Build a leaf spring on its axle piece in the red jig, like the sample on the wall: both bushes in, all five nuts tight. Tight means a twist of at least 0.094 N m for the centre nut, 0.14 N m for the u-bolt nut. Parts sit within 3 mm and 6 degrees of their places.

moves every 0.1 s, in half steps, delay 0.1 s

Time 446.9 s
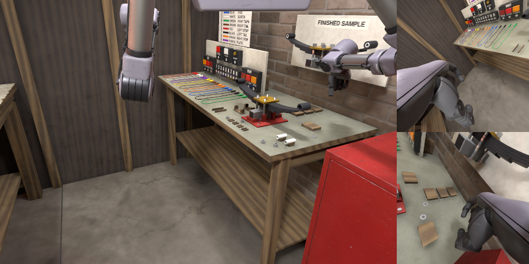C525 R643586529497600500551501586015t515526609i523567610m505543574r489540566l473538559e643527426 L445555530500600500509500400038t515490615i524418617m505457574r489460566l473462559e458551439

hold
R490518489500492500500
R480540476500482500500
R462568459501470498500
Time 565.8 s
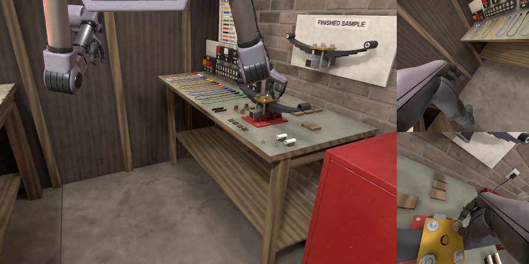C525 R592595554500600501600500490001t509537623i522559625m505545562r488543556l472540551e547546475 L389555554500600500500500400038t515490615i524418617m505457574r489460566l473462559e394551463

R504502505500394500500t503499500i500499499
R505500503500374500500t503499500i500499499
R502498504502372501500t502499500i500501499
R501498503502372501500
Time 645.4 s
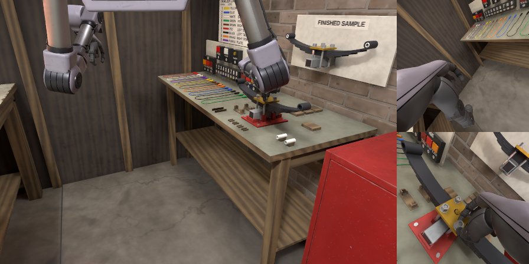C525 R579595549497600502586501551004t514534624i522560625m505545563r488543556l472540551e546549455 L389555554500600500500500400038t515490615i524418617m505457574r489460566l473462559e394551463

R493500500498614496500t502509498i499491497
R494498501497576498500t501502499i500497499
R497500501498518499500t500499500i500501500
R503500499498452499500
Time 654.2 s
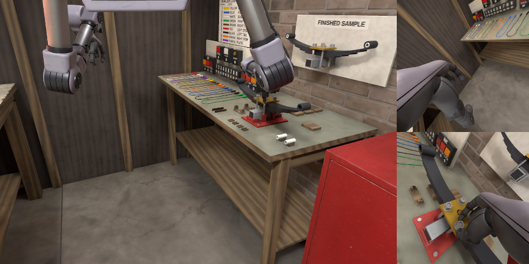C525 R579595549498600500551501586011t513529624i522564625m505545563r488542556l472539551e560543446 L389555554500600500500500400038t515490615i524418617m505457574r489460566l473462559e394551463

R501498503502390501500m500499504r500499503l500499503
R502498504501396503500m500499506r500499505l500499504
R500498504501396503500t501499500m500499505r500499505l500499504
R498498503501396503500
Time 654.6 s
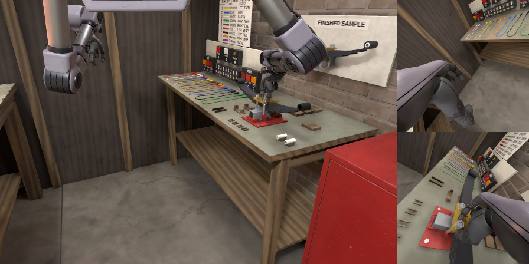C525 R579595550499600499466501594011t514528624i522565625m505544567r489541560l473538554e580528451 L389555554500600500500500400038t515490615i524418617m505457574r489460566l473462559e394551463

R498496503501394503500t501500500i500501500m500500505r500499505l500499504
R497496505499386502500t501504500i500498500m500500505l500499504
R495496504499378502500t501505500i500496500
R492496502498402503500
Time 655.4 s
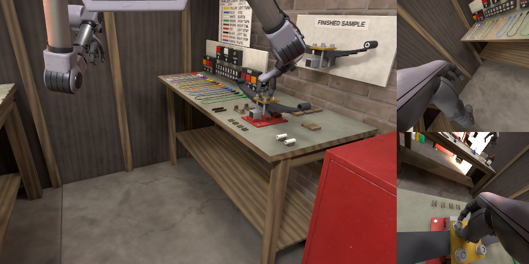C525 R578595550500600498401500512006t514532624i522562626m505543574r489540566l473537560e574530479 L389555554500600500500500400038t515490615i524418617m505457574r489460566l473462559e394551463

R503500499498580499500m500500497
R505502496500612500500t501509498i499493498m500500497r500500497l500500498
R502500497502616501500t502510498i499491498m500500497r500500497l500500498
R500500496502610501500t503511497i499489496m500500497l500500498
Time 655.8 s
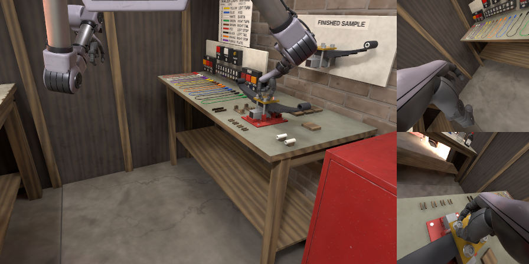C525 R579595550500600497422501563004t513533624i522561625m505543570r489540562l473538557e581527460 L389555554500600500500500400038t515490615i524418617m505457574r489460566l473462559e394551463

R500500496502606501500t504512496i499488495m500500497r500500497l500500498
R499502494504604500500t504513496i499487495m500500497r500501497l500500498
R498500496503604499500m500500497l500501498
R495500497503606499500i499489496m500500497r500501498l500501498
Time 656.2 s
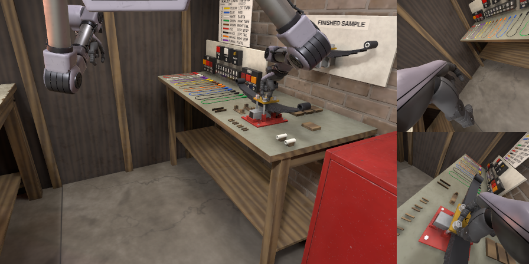C525 R580595550498600499486501599002t513535623i522559624m505543566r488541559l473538554e575532446 L389555554500600500500500400038t515490615i524418617m505457574r489460566l473462559e394551463

R495500497503612499500t505512496r500501498l500501498
R495500497501622498500
R494500498501626498500t506512496m500501499r500501499l500501499
R492500502501626498500
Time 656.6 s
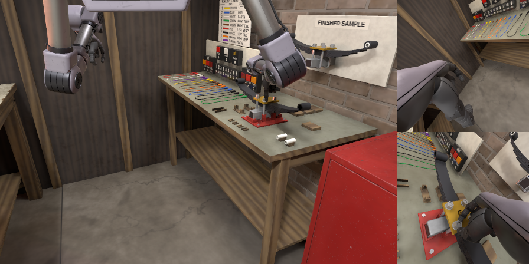C525 R580595548497600501562501578001t512535623i521558624m505543564r488542556l473539552e554545449 L389555554500600500500500400038t515490615i524418617m505457574r489460566l473462559e394551463

R492500502499626497500
R492500505499628497500
R491498506499602497500t503506498i499495498
R493498507499556497500t500499500i500499500
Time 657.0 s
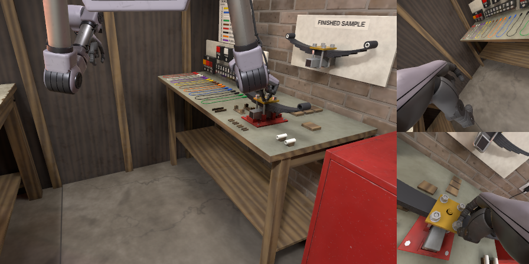C525 R579595548499600502600501501002t512535623i521559624m505544563r488542556l472539551e538550467 L389555554500600500500500400038t515490615i524418617m505457574r489460566l473462559e394551463

Ri500499500
Rt501498500i500500499
Ri500500499
Rt501499500
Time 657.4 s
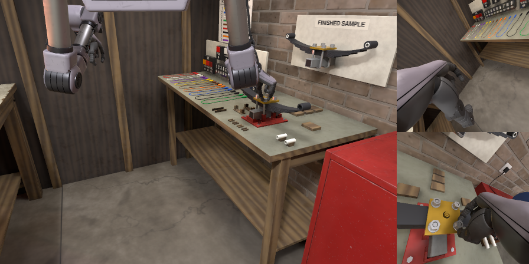C525 R578595548501600502599500487006t511533623i522562625m505544563r488542556l472539551e537550470 L389555554500600500500500400038t515490615i524418617m505457574r489460566l473462559e394551463

Rt501498500i500501500
R500488500t501498500
R498468499t501498500
R498464499t500499500
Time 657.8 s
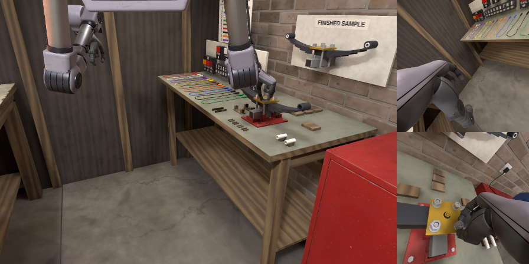C525 R578594549501600502599500488008t512531623i522563625m505544563r488542556l472539551e537550470 L389555554500600500500500400038t515490615i524418617m505457574r489460566l473462559e394551463

R500478500t501498500m500499504r500499503l500499503
Rt501498501i500501501m500499507r500499505l500499505
Rt502498501i500502501m500499507r500499505
Rm500500506r500499506l500499505
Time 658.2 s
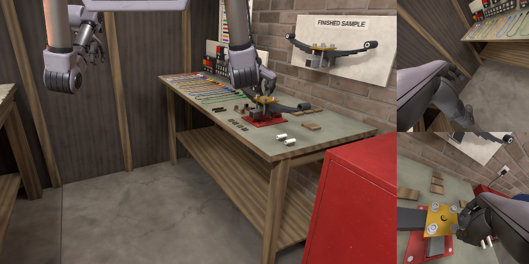C525 R578589548501600502599500488010t513528624i522564625m505543568r488541560l473538555e538549470 L389555554500600500500500400038t515490615i524418617m505457574r489460566l473462559e394551463

Rt501498500i500503500m500500504
Rt500490502i501513502m500501514
Rt500477502i502525502m500510533
Rt500468500i503534499m500538548r500500501
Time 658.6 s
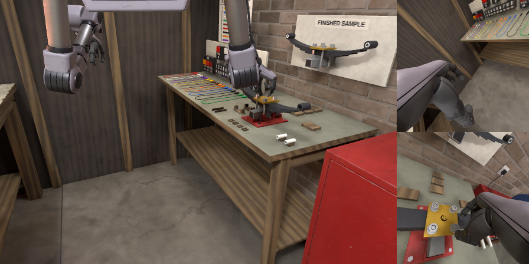C525 R578589549501600502599500488020t514522625i523572627m505543579r489540565l473538559e538549470 L389555554500600500500500400038t515490615i524418617m505457574r489460566l473462559e394551463

Rt501470497m500560539
Ri502516497m500546520r500500501l500500501
Ri501507498m500527502
Rt500496499m500512500
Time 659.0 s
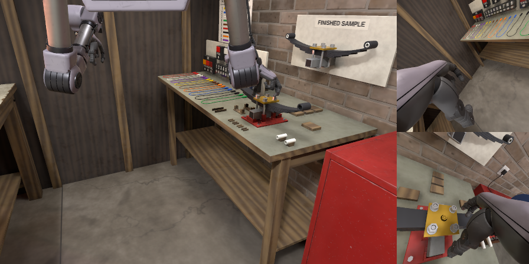C525 R578589549501600502599500488096t515490624i526604625m505597626r489540565l473538559e538549470 L389555554500600500500500400038t515490615i524418617m505457574r489460566l473462559e394551463

hold
hold
R500500500500478500500t500503501i500502500m500498500
R501500503500454500500t500502501i500501500m500498500
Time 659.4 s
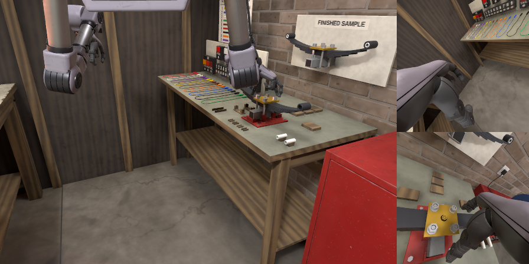C525 R578589549501600502599500489096t515487623i525601626m505607626r489540566l473538560e538550469 L389555555500600500500500400038t515490615i524418617m505457574r489460566l473462559e394551463

R503498499500436500500t500505502i500498500m500495500
R502496501500426500500t500505501i500496500m500496500
R500494500500420500500t500505501i500496500m500496500
R500494500500418500500t500505500i500496500m500495500
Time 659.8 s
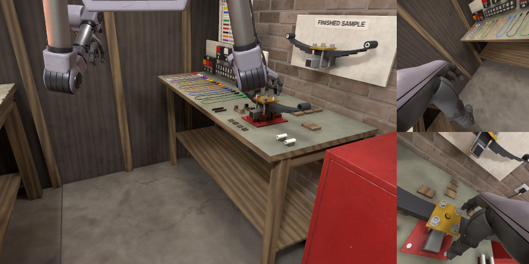C525 R578589549500600501594500535092t515493624i525599626m505601626r489540566l473538560e546549457 L389555554500600500500500400038t515490615i524418617m505457574r489460566l473462559e394551463

R502494501500418500500t500504500i500496500
R502496501500420500500t500505500i499494500m500495500
R501496503502418501500t500504500i500496500m500493500
R502496501502418501500t500505500i500496500m500490500
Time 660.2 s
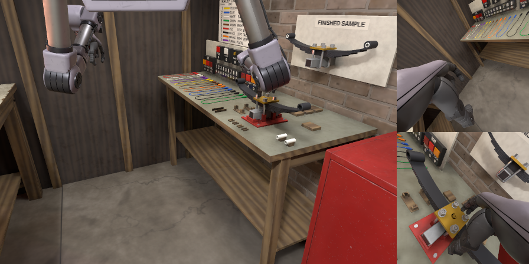C525 R578588549500600501565500576083t515498625i525594626m505597626r489540566l473538560e557544448 L389555554500600500500500400038t515490615i524418617m505457574r489460566l473462559e394551463

R502494501502418501500t500507500i500496500m500489500
R502496501499418502500t499509500i500495500m500495500
R501496503499418502500t499511500i499493500m500495500
R501494503500420500500t500510500i499491500m500495500
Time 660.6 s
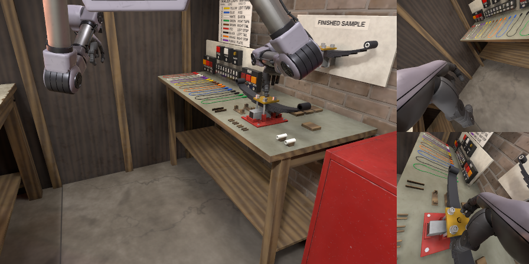C525 R578587550500600500504500600065t515507625i524588626m505586626r489540566l473538560e579529444 L389555554500600500500500400038t515490615i524418617m505457574r489460566l473462559e394551463

R502494501500420500500t500508500i499489500
R501494503499418502500t500503500i499491500m500494500
R502494504499420502500t500503500i500495500m500495500
R501494503499418502500t500504500i500495500m500494500
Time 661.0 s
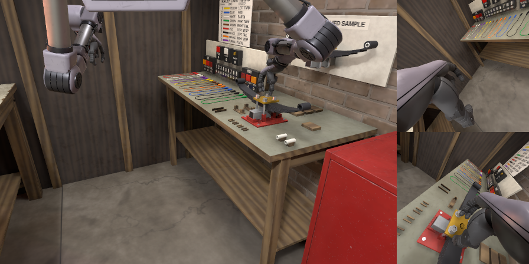C525 R578586550501600500450500587047t515516625i523576626m505579626r489540566l473538560e587521452 L389555554500600500500500400038t515490615i524418617m505457574r489460566l473462559e394551463

R499494502499418502500t500507500i499494500m500494500
R498496503499422502500t500504500i499494500m500494500
R499514502499444502500t500505500i500495500m500494500
R499530502499466502500t500505500m500494500
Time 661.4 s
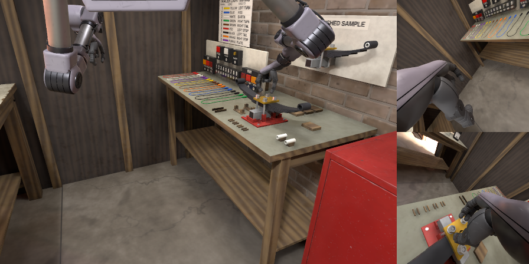C525 R579585550501600500415501552036t515521625i523571626m505573626r489540566l473538560e585523462 L389555554500600500500500400038t515490615i524418617m505457574r489460566l473462559e394551463

R498528499t500502499i500498499m500499499
R497512501498494499500t500507499i500496499m500497499r500500499l500500499
Rt500501500i500499500m500499500r500500501
R500502500t500506499i500498500m500496500r500500499
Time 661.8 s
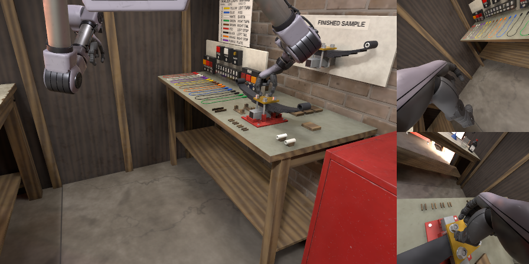C525 R578590551500600500408500539028t515525624i522567625m505569625r489540566l473538560e581527468 L389555554500600500500500400038t515490615i524418617m505457574r489460566l473462559e394551463

Rt500499500i500502500m500500501r500500501
Rl500500501
Rm500501500
hold
hold
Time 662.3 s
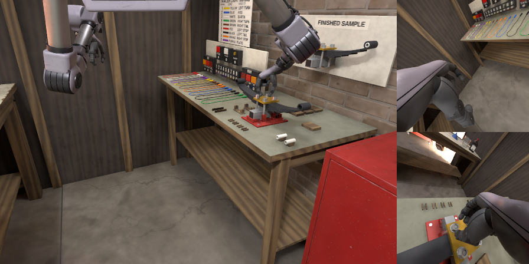C525 R578590551501600500408501538026t515527624i522568625m505567625r489540566l473538560e580527468 L389555554500600500500500400038t515490615i524418617m505457574r489460566l473462559e394551463

R501518498500502500500
R502534497502502501500t500501500m500498500
R500528496t500504500i500496500m500495500
hold
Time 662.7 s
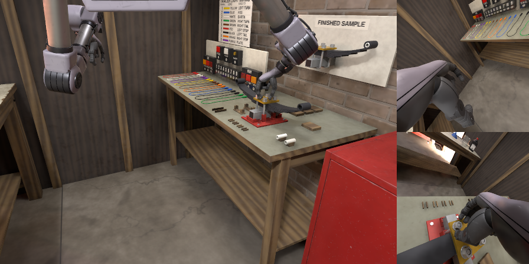C525 R578595550500600500408500539025t515527624i522568625m505566625r489540566l473538560e579528469 L389555554500600500500500400038t515490615i524418617m505457574r489460566l473462559e394551463

Rt500504500m500495500
Rt500503500i500496500m500495500
Rt500503500i500496500m500495500
Rt500503500m500495500
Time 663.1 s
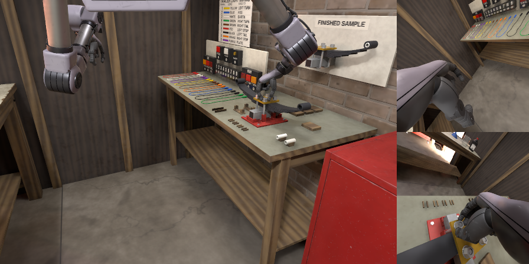C525 R579595550500600500408500539014t515532624i522562625m505559625r489540566l473538560e579529469 L389555554500600500500500400038t515490615i524418617m505457574r489460566l473462559e394551463

Rt500504500i500496500m500495500
Rt500499500i500501500m500495500
Rm500495500
Rt501508498i500496499m500497498r500500499l500500499
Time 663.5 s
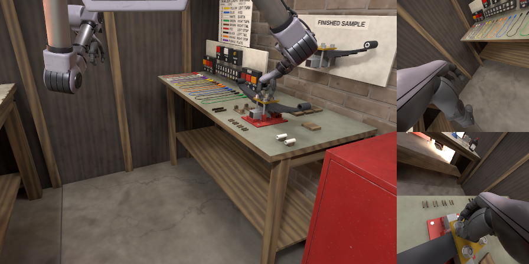C525 R579595550500600500408500539012t515531624i522562625m505554626r489540566l473538560e579529469 L389555555500600500500500400038t515490615i524418617m505457574r489460566l473462559e394551463

Rt502522493i499489497m500493495r500500497l500500497
Rt502522492i499489496m500492494
Rt502522492i499487496m500491495r500500497
R499500502500508500500t503523491i499486495r500500497l500500498
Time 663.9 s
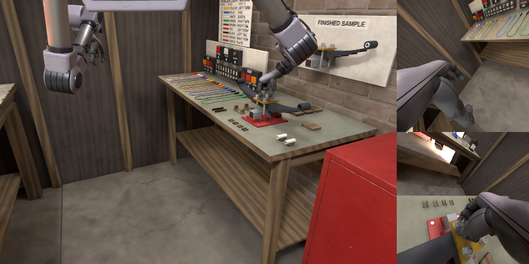C525 R579595550500600500408500539006t515536624i522561625m505550623r489540564l473538557e579529469 L389555554500600500500500400038t515490615i524418617m505457574r489460566l473462559e394551463

R499498502500522500500t503524490i499483494m500496498l500500498
R497498501500530500500t504526488i498481492m500499500r500500497l500500498
R499498502500532500500t504527487i498480492r500500497l500500498
R499498502502532501500t505529486i498479491l500501498
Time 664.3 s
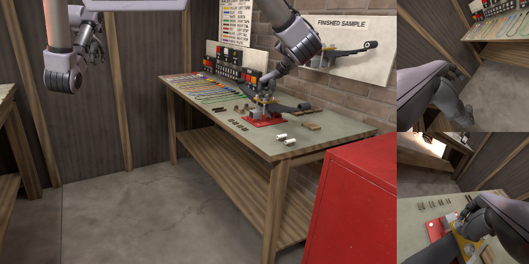C525 R579595550500600500417500555002t514537623i522561626m505546621r489540560l473538555e581528463 L389555554500600500500500400038t515490615i524418617m505457574r489460566l473462559e394551463

R499498502502532501500t506530485m500498500r500501497l500501498
R499498502500532500500t507532484i498476490m500497499l500501498
R501498503500534500500m500498500l500501498
R500498504500534500500r500501499
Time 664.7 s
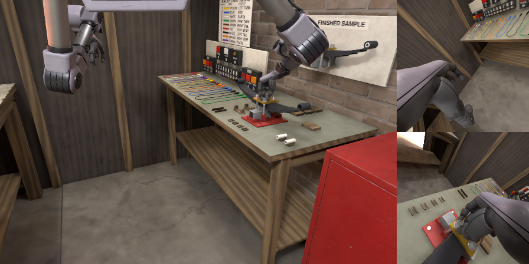C525 R579595550500600500432500573000t512537623i522561626m505544621r488541557l473539552e582526457 L389555554500600500500500400038t515490615i524418617m505457574r489460566l473462559e394551463

R500498504503532499500
R500498504503532499500t509532484m500500501r500501499l500501499
R500498504500532500500
R500498504500534500500
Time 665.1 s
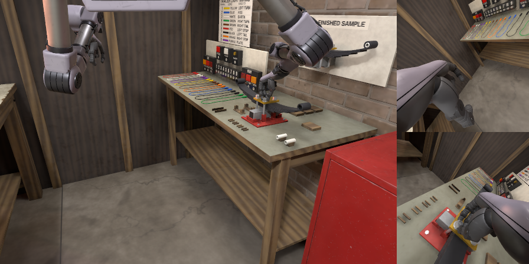C525 R579595550500600500450500587000t512537623i522561626m505544621r488542556l472540551e582527452 L389555554500600500500500400038t515490615i524418617m505457574r489460566l473462559e394551463

R500500504501534498500i498475489m500502501
R500500504501532498500
R498500503500532500500
R499500502500534500500
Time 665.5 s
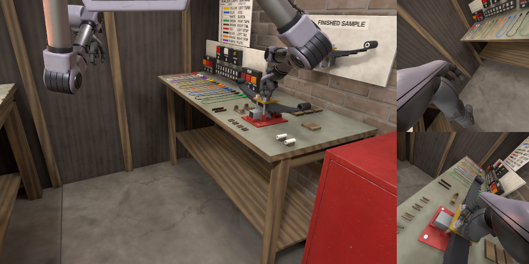C525 R579595549500600500469500595000t512537623i522561626m505544621r488543556l472540551e580528449 L389555554500600500500500400038t515490615i524418617m505457574r489460566l473462559e394551463

R499500502500532500500t510533483m500503502
R499500502501534498500
R499500502501534498500
R499500502500532500500i498474488m500504502
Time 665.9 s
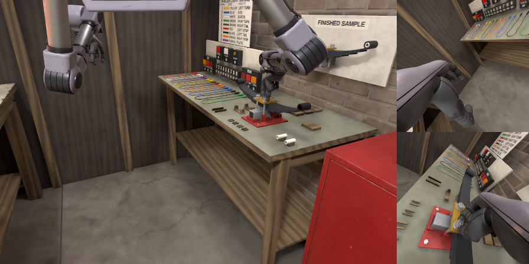C525 R579595549500600500495500600000t513537623i522561626m505544622r488543556l472540551e575532445 L389555554500600500500500400038t515490615i524418617m505457574r489460566l473462559e394551463

R499500502500532500500
R501500503500534500500
R501500503500534500500t511533483m500505503
R500500504498534499500
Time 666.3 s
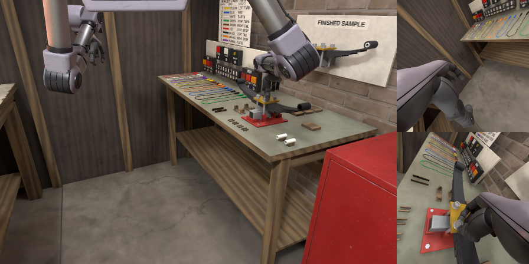C525 R579595549499600501515500599000t513537623i522561626m505544621r488543556l472540551e571535444 L389555554500600500500500400038t515490615i524418617m505457574r489460566l473462559e394551463

R500500504499534497500
R498500503499532497500
R499500502500532500500m500506504
R499500502500534500500
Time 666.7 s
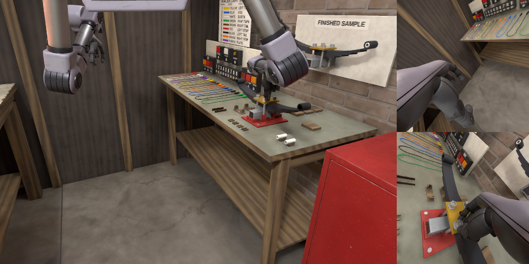C525 R579595549500600500539500592000t513537623i522561626m505544622r488543556l472540551e563540445 L389555554500600500500500400038t515490615i524418617m505457574r489460566l473462559e394551463

R501500503500534500500
R501500503498534499500
R501500503498534499500t511533483i498473487m500505503
R500502504500532500500
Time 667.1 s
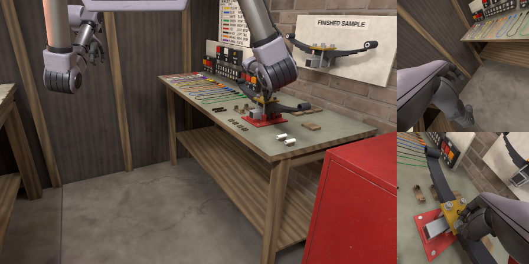C525 R579595549500600500560500580000t513538623i522561626m505545622r488543556l472540551e557544447 L389555554500600500500500400038t515490615i524418617m505457574r489460566l473462559e394551463

R500502504500532500500
R499502502498534499500
R499502502498534499500
R501502503500526500500
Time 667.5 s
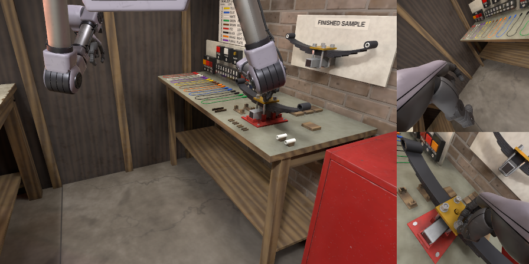C525 R579595548500600500576500565000t513537623i522561626m505544622r488543556l472540551e550547451 L389555554500600500500500400038t515490615i524418617m505457574r489460566l473462559e394551463

hold
hold
R502500501500500500500t512534482i498472486
hold
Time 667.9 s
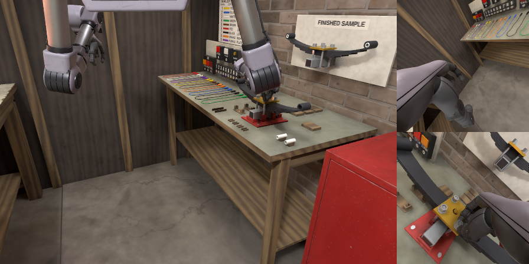C525 R579595548500600501580499560001t513537623i522561626m505545622r488543556l472540551e549547451 L389555554500600500500500400038t515490615i524418617m505457574r489460566l473462559e394551463

Ri498473487
R501500503
hold
R502500501500500500500
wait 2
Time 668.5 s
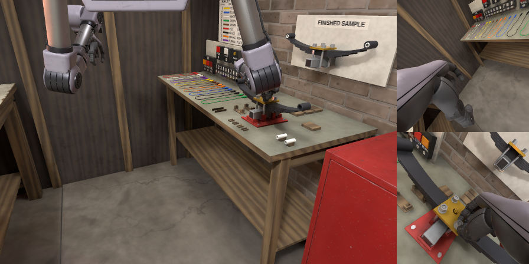C525 R579595548500600501579499561001t514538623i522562626m505545623r488543556l472540551e549547451 L389555554500600500500500400038t515490615i524418617m505457574r489460566l473462559e394551463

hold
Rt509523491i498481493m500503502
Rt502506499i500495499m500501501
Rt500499500i500501500m500501500
hold
Rt501500499i500501499m500502500
Rt501500500i500501500m500503501
Rt501498500i500504500m500506501
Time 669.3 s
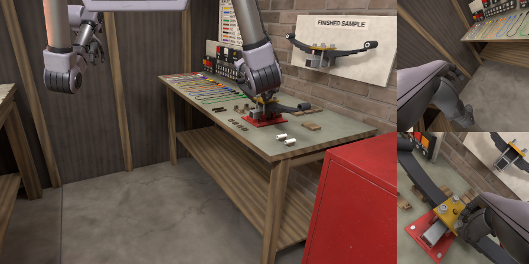C525 R579595548500600501579499561005t513534624i522564626m505545622r488543556l472540551e549547451 L389555554500600500500500400038t515490615i524418617m505457574r489460566l473462559e394551463

Rt501494500i501506500m500515502r500499504l500499503
Rt502490500i501506500m500523502r500498506l500499504
Rt501493500i500503499m500523501r500497507l500499504
Rt501498500i500500499m500513501r500499506l500499505
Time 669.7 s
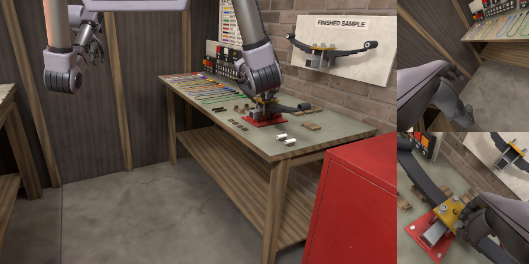C525 R579595549500600501579499561024t515527624i522570626m505563624r488541560l473539554e549547451 L389555554500600500500500400038t515490615i524418617m505457574r489460566l473462559e394551463

Ri500498500m500501501r500500504l500499504
Ri500497500m500495501r500500503l500499504
hold
Rr500500501
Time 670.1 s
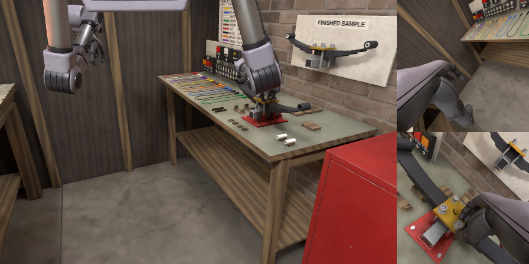C525 R579595549500600501579499561026t515527624i522568625m505568625r489540565l473538559e549547451 L389555554500600500500500400038t515490615i524418617m505457574r489460566l473462559e394551463

hold
hold
hold
R499500502497478501500
R500500504497452501500
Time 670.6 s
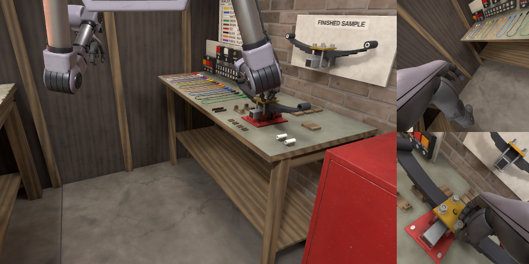C525 R579595549500600501579499561025t515527624i522567625m505566625r489540566l473538559e549547451 L389555554500600500500500400038t515490615i524418617m505457574r489460566l473462559e394551463

R502500504498432499500
R501500503500426500500
R499498502502420501500
R501498503502418501500
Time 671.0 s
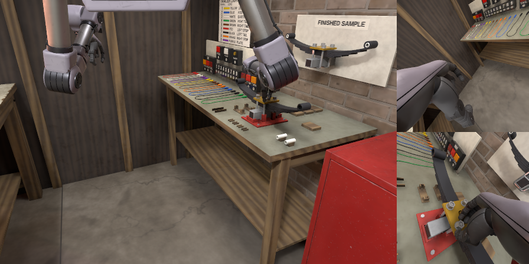C525 R579595549501600499535500594025t515527624i522567625m505566625r489540566l473538559e563540445 L389555554500600500500500400038t515490615i524418617m505457574r489460566l473462559e394551463

R502498501502420501500
R499498502502420501500
R501498503501422503500
R501498503499420502500
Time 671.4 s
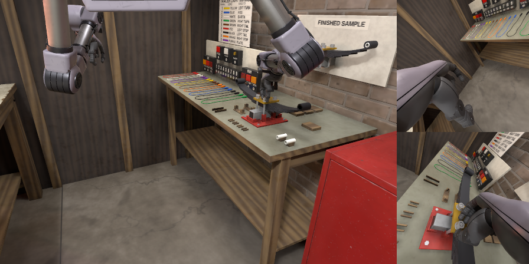C525 R578595549501600500486500599025t515527624i522567625m505566625r489540566l473538559e574533445 L389555554500600500500500400038t515490615i524418617m505457574r489460566l473462559e394551463

R502496504500418500500
R499498502502418501500
R499498502501418503500
R501498503499422502500
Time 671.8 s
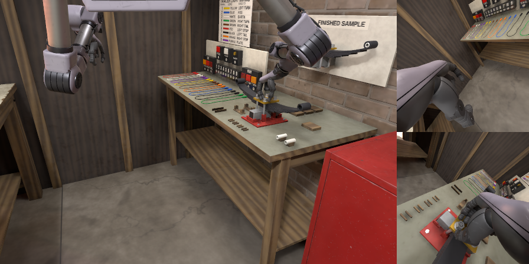C525 R579595550501600501430500571025t515527624i522567625m505566625r489540566l473538559e582527457 L389555554500600500500500400038t515490615i524418617m505457574r489460566l473462559e394551463

R500498504499432502500
R498498503499446502500i500499500m500499500
R497500501499470502500t500503500i500496500m500495500
hold
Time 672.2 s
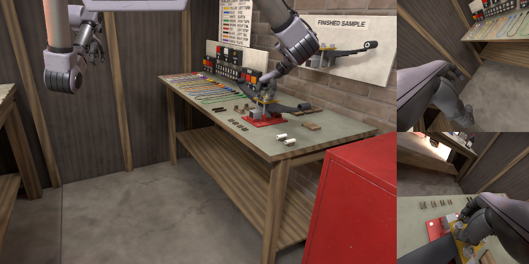C525 R578595550500600501408499540023t515528624i522566625m505565625r489540566l473538559e579528468 L389555555500600500500500400038t515490615i524418617m505457574r489460566l473462559e394551463

R500500500i500496500m500495500
Rt500498500i500496500m500495500
Ri500496500m500495500
Ri500495500m500495500
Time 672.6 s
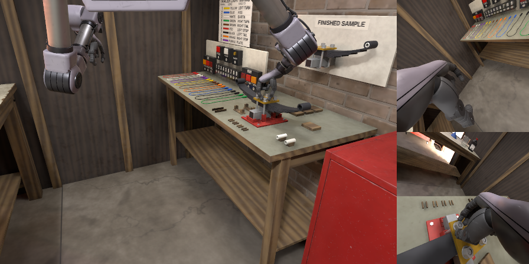C525 R578595550499600500408499540017t515529624i522561625m505559625r489540566l473538559e579529469 L389555555500600500500500400038t515490615i524418617m505457574r489460566l473462559e394551463

Ri500495500m500495500
Ri500501500m500495500
Ri500501500m500495500
Rt501508499i500494498m500497498r500500499
